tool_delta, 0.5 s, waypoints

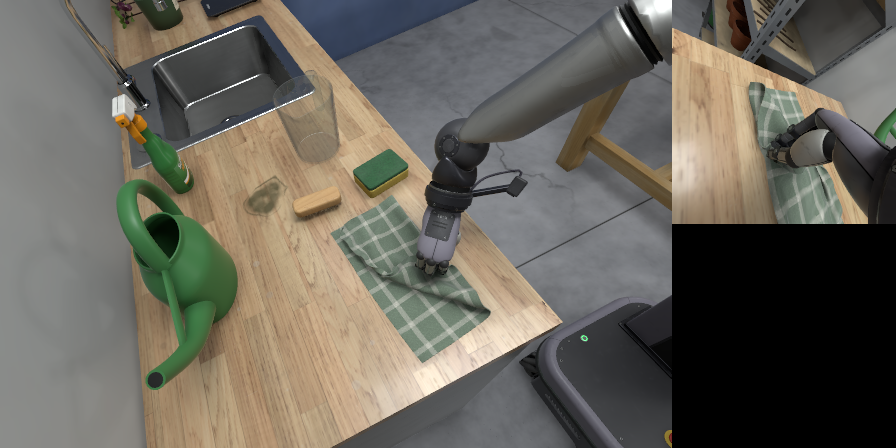R 77 529 256, -1 100 0, -44 0 -90, 0, tips 13 31 105, 18 41 105, 3 38 106, -10 38 102. Camera 543, -15 82 56, 98 18 0

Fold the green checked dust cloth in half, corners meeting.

R500510469500500500500t506538477i496477487m502489493r500500500
